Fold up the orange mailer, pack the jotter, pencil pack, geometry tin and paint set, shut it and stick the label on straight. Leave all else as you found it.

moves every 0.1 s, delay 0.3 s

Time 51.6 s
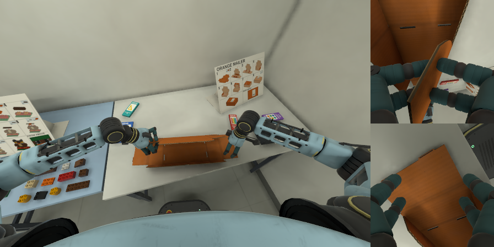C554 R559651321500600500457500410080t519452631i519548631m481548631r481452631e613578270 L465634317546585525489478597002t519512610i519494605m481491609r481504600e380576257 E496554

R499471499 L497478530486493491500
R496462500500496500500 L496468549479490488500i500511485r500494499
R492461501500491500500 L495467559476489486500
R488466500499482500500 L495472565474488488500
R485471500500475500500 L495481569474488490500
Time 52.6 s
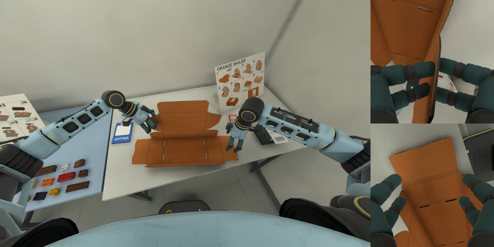C554 R555634321500600500481500402080t519452631i519548631m481548631r481452631e613574271 L463625342557582504473514595000t519511609i519497601m481491609r481505603e392578274 E496554

R479498500500498500500 L492499509t500506500i500494502m500495500r500504499
R478499500500498500500 L491499507501498501500t500515501i500481506m500482500r500517504
R478499501 L488499506499496503500t500524511i500470515m500474510r500532515
R479500501 L475500504496487507500i500476514r500524514e491491498
R480500501500499500500 L462501501492477512500i500481512r500518512
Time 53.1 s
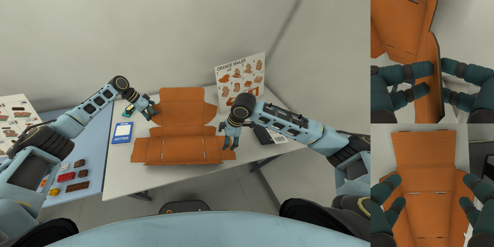C554 R545630321500600500500500400080t519452631i519548631m481548631r481452631e607577278 L461626356558581495474524593007t519515609i519492603m481487610r481509603e405577285 E496554

R480500500 L456503496489468515500
R478499500500498500500 L459505493487464515500t500501500
R479499501 L470507489486461512500m500499501r500501501
R479500501 L481509488485459509500
R480500501501499501500 L489511486484457506500
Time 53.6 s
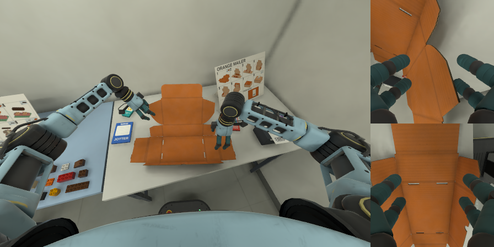C554 R538630322500600500502500400080t519452631i519548631m481548631r481452631e602579282 L450627357549587501452526584058t519538620i519464619m481463619r481537619e400574283 E496554

R480500501501498501500 L493511485484456505500e491498493
R480499501 L494511484484456505500
R479499500500498500500 L494512484484456505500
R479499501 L495513485484456505500
R480500501500499500500 L496514487484456505500
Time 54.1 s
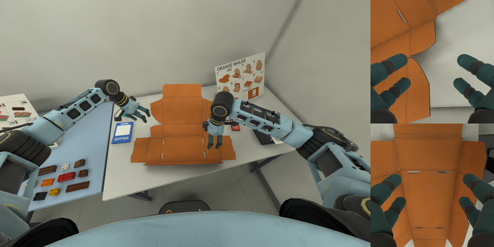C554 R529630323500600500504500400080t519452631i519548631m481548631r481452631e596582287 L441631353535593506412531536060t519538620i519462620m481462620r481538620e394573278 E496554

R480500501500499500500 L497514489485456504500
R481501501 L498515490486456502500
R483501500501498500500 L499516492487456501500
R485503500 L500517494488455499500
R488504500 L501518496488455498500e504506501
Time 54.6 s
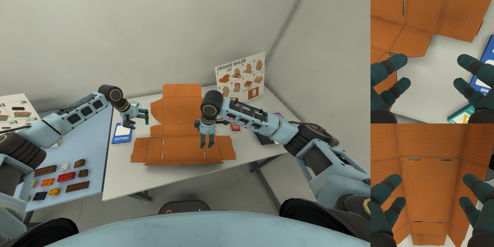C554 R521630324500600500506499400080t519452631i519548631m481548631r481452631e589583291 L439636348525597503408525471060t519538620i519462620m481462620r481538620e393573277 E496554

R490507501 L502519497489455498500
R491509501500500501500 L502519498489455498500
R492511501 L503520498489455498500
R492514501 L503520499489454498500
R492515500 L503519499490457498500
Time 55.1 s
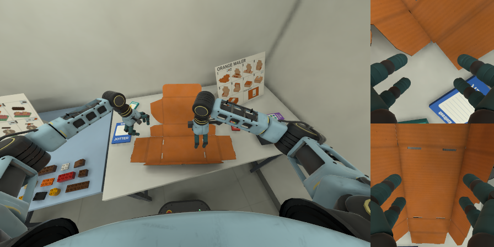C554 R514631324501600500508500400080t519452631i519548631m481548631r481452631e584584293 L439644346524597501445515418060t519538620i519462620m481462620r481538620e394576276 E496554

R494511500 L502513499493469499500
L501507498496483499500
hold
hold
R501500499
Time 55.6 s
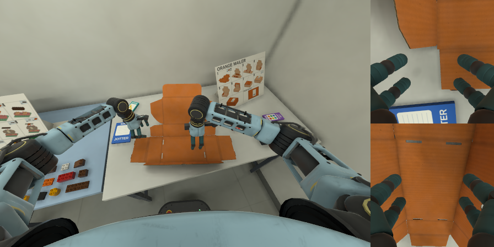C554 R511637325500600500508500400080t519452631i519548631m481548631r481452631e580586293 L440652345526597502502501400060t519538620i519462620m481462620r481538620e396580276 E496554

hold
hold
hold
R501500498
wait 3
R497520499500502500500 L500502502500501500500
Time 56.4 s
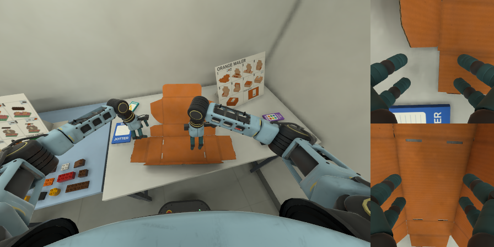C554 R511637325500600500508500400080t519452631i519548631m481548631r481452631e580587293 L440652345526597502508500400060t519538620i519462620m481462620r481538620e396580276 E496554

R493540499500503500500 L499506504500502500500
R491555499500504500500 L498508507500503500500
R492555500501504500500 L497509507500503500500
R495546499501503500500 L497509507500503500500
R498534499 L498509506501503500500
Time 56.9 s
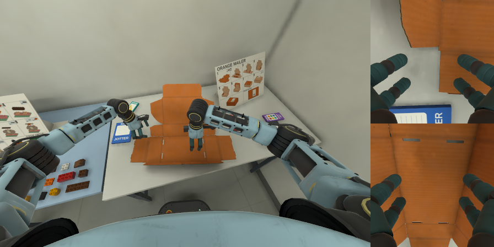C554 R510642325500600500506500400080t519452631i519548631m481548631r481452631e579588293 L439653346526597502507500400060t519538620i519462620m481462620r481538620e397581276 E496554

R500520499 L502511502
L508512497
L517510495500500501500
L526506494
L525501493
